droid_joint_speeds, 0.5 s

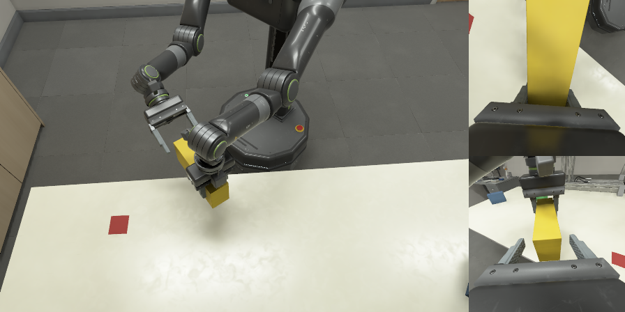R joints 54 -14 57 52 -66 -56, 672 177 929, 24 90 -37, 97 -26 0, 92. L joints 67 22 39 18 -107 -107, 712 325 898, 0 0 -100, -97 26 0, 54. Torso joints 629. Camera 978 628 1666, -41 -35 -84, -65 76 0

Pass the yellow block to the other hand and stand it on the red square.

[0.04, -0.02, -0.12, 0.01, 0.07, -0.05, 0.16, 0.00, 0.00, 0.00, 0.00, 0.00, 0.00, 0.60, 0.000]
